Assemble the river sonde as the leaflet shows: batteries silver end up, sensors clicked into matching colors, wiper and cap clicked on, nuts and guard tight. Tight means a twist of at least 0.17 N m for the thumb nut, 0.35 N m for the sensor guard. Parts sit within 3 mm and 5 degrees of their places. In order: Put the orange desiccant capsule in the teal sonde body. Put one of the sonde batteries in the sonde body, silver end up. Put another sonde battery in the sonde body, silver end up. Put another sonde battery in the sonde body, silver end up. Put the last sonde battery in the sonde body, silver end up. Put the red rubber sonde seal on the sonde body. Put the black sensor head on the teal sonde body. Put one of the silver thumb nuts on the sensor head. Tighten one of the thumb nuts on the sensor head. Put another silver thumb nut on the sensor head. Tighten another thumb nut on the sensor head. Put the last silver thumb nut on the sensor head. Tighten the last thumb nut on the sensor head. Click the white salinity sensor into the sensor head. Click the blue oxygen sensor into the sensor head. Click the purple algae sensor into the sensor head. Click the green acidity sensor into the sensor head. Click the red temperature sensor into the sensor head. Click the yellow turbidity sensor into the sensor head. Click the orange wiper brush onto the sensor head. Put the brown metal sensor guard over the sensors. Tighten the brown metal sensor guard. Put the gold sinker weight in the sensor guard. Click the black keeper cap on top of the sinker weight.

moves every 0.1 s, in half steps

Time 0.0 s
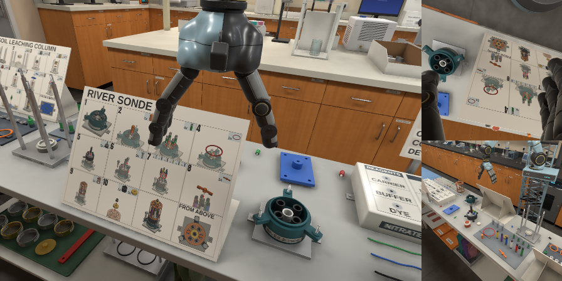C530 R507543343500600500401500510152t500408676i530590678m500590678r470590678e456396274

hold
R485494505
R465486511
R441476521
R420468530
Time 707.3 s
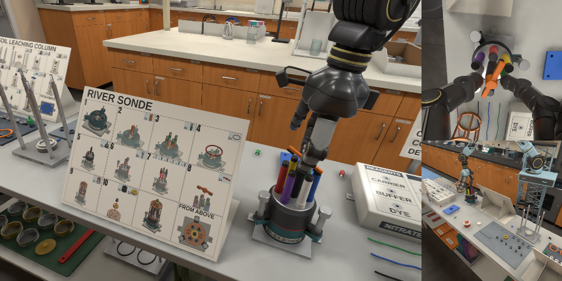C530 R554561355488599500532504595025t500475675i530617663m500523678r470618663e482417319

R505498498502512522500
R505498498502512522500
R507498499502512522500
R506498500502510522500
R504500500503508519500i500506495
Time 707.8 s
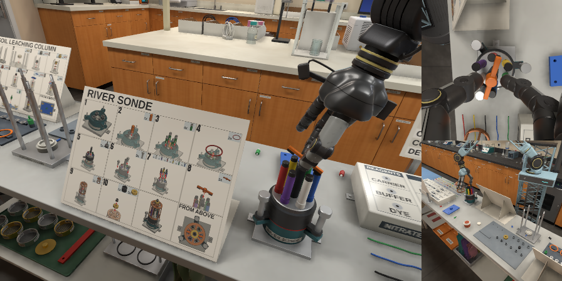C530 R555561355469595503540510591025t500475675i530616665m500523678r470619662e491425317

R503500497503508514500
R501498498501506509500i500505496
R500500500500502504500i500505496
Ri500505496
Ri500505496
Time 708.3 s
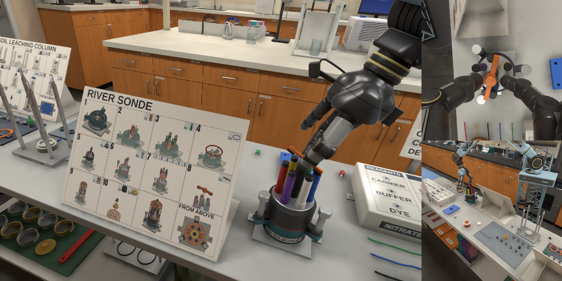C530 R556561355463593505543512590025t500475675i530622660m500523678r470619662e494428316

hold
R498500499t500503500m500498500
Rt500504500m500496500
hold
Rt500504500m500496500
Rt500504500m500496500
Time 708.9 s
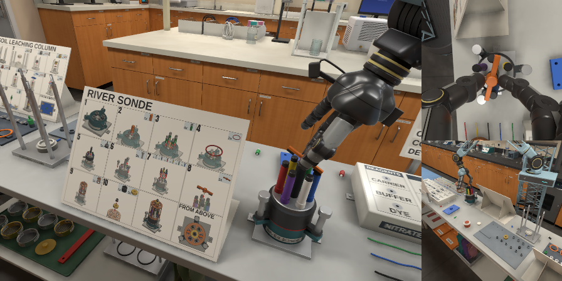C530 R555561355463593505543512590017t500479675i530623659m500519678r470619662e494428316

Rt500504500m500496500
Rt500501500m500499500
Rt500502499i500500499m500495498r500504496
R498500499t500504498i500495504m500491496r500499501
Ri500492506m500492497r500495504
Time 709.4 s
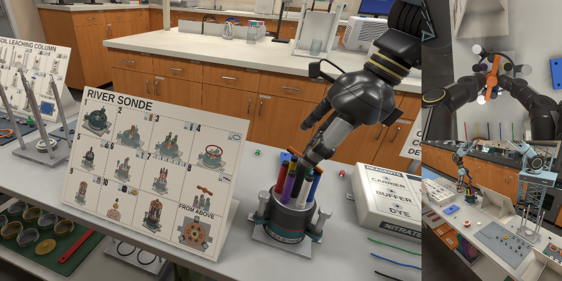C530 R555561355463593505543512590014t500480676i530619662m500518677r470618663e494428316

Rt500506498i500493505m500492497r500494505
Ri500496503r500494504
Ri500499501r500495504
Rr500497502
hold
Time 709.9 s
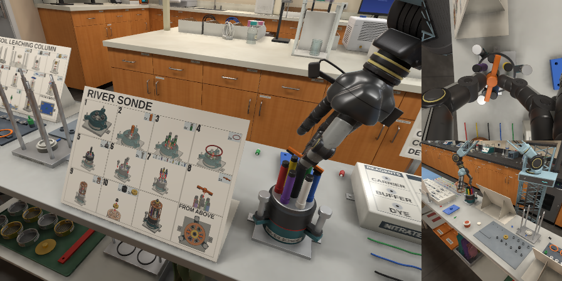C530 R555561355463593505543512590013t500481675i530608670m500517677r470608670e494428316

hold
R500498500501498498500i500499500r500499501
R500498500500496496500
R498498499499492491500
R496500500498490488500i500495503r500500499
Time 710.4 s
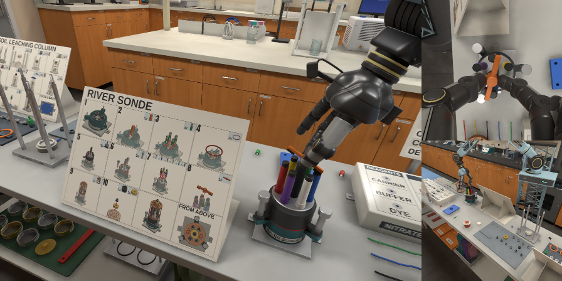C530 R555561355466594504541511591013t500481675i530607670m500517677r470606671e493426316

R496498500499488487500i500493504
R496498500500488485500
R496498500500488485500
R496498500500488485500i500497501
R497498501500486485500
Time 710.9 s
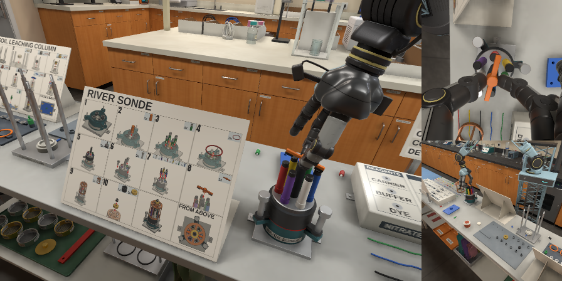C530 R555561355476597501533507594013t500481675i530601674m500518677r470602674e487421318

R496498500502486486500i500497501
R496498500502488486500i500496501
R496500500502488486500
R497500501501490487500
R497500501500492489500
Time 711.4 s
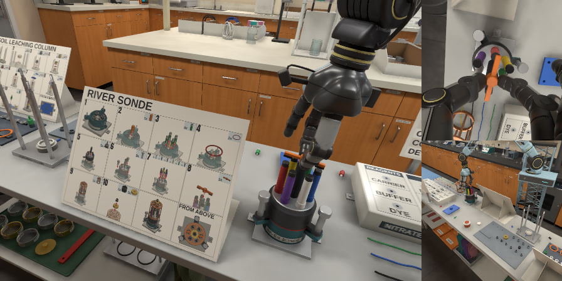C530 R554560355490599500522502598013t500481675i530594676m500518677r470602674e482416318

R498500499500494494500
hold
hold
hold
hold
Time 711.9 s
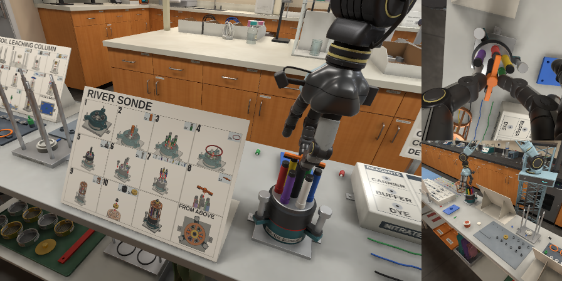C530 R554561355492600500519501598013t500481675i530594676m500518677r470602674e481414317

R498502499501500498500
R500502500500500496500
R497502501
R497502501499500497500
R500502500499498497500
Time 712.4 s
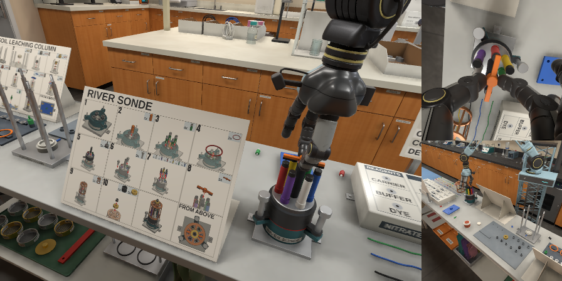C530 R554561355495600500519501598013t500481675i530594676m500518677r470602674e480414318

R500502500
R500500500501500498500
hold
hold
hold
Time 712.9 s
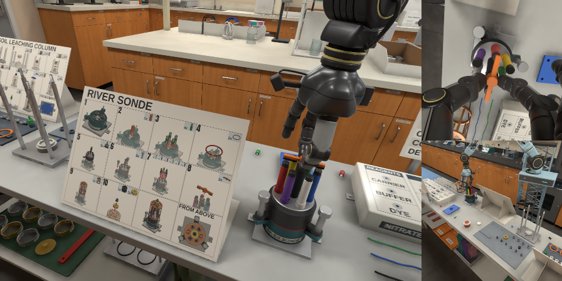C530 R554561355496600500519500598013t500481675i530594676m500518677r470602674e480414318

Rt500502499m500496499r500503498
Rt500501500m500499500r500501500
Rt500499500m500501500
Rr500501499
Rt500499500m500501500
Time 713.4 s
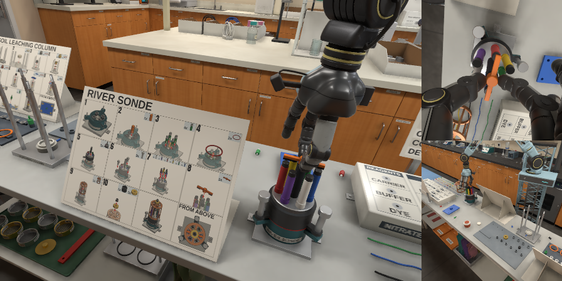C530 R554561355496600500519501598016t500480676i530594676m500519678r470602674e480414318

Rt500498500i500502499m500501500
Rt500496500i500506498m500504500r500505497
Ri500505498m500503500
Ri500514493r500511493
Ri500516490r500514490
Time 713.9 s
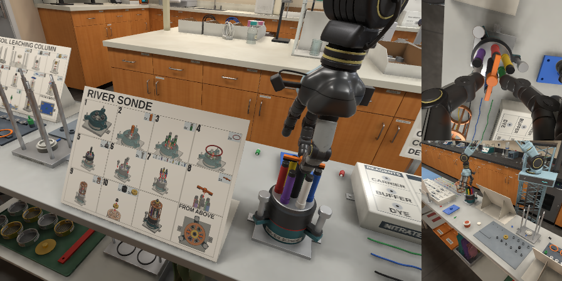C530 R554561355496600500519501598023t500476676i530602673m500522678r470608670e480414318

R498498499t500499500i500516489
R498492499i500514490r500506495
R497486501499500497500i500510492r500505496
R497482501500500496500i500506495r500505496
R497478501500500496500r500505496
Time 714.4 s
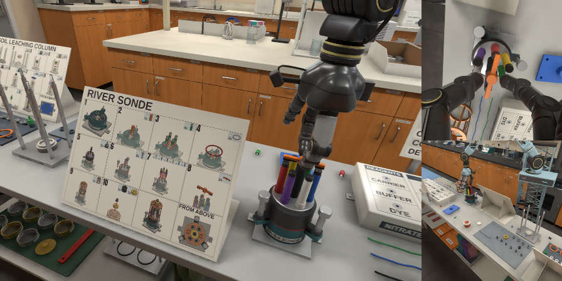C530 R554559355498600500519500598024t500475676i530621660m500522678r470619662e478412318

R501476498500500496500i500505496r500505495
R500480494r500504496
R495488485i500502498r500504496
R494494478r500503497
R494496474501500498500
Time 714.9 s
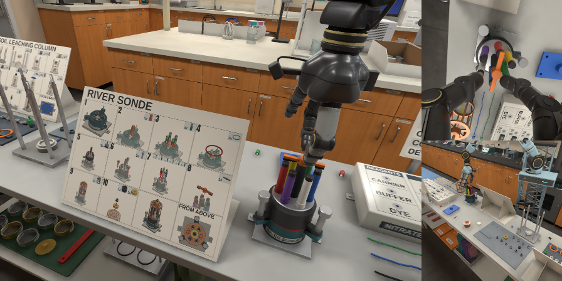C530 R553555353500600500518500598024t500475676i530624657m500522678r470620661e475409316

R497500477
R498504488r500503497
R499506497r500503497
Rr500503497
Rr500503497
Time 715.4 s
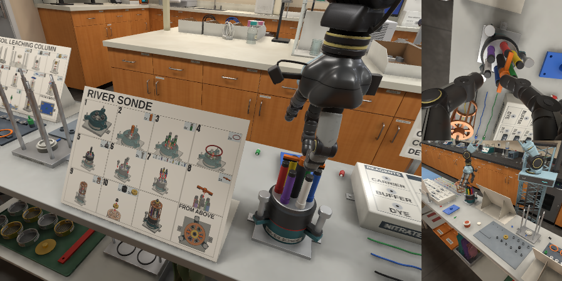C530 R553555350500600500518500598024t500475676i530624657m500522678r470617664e474408314

Rr500504496
hold
Rr500506495
R500504500
R502506501
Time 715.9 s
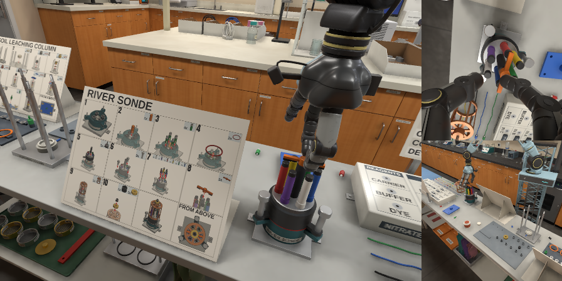C530 R553556350500600500518500598024t500475676i530624657m500522678r470618663e474408315

R501506498r500505496
R501504498r500505496
R498504499r500505496
R499504502r500504496
R499504502
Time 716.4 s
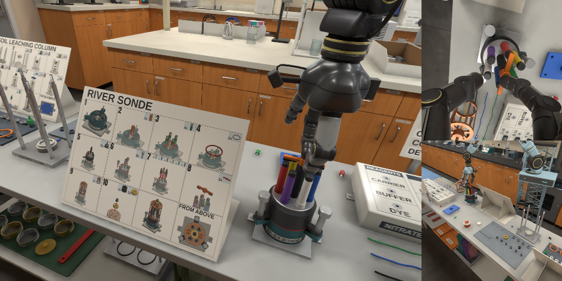C530 R553557350500600500518500598023t500475676i530624657m500522677r470623658e475409315

R500504500
R500506500m500502501
R500508500
R499508497
R499508497
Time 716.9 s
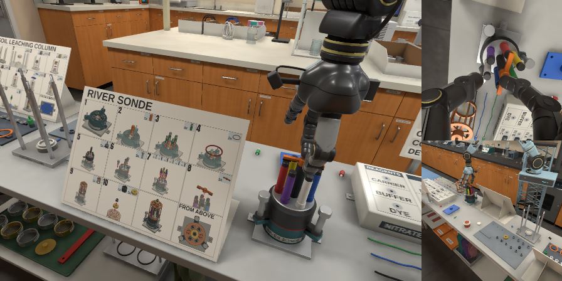C530 R553558350501600501518499598023t500475676i530624657m500522677r470624657e475409315

Rm500503502
R500500500m500503502
Rm500504502
Rm500504502
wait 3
R500498500
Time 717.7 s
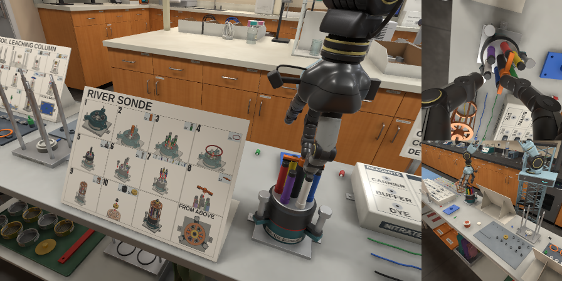C530 R553557349500600500518499598024t500475676i530624657m500523678r470624657e475409315

R500494500
R500490504498502499500m500503501
R500488511498506499500m500499499
R502492520500512500500m500498499
R505498524500516500500
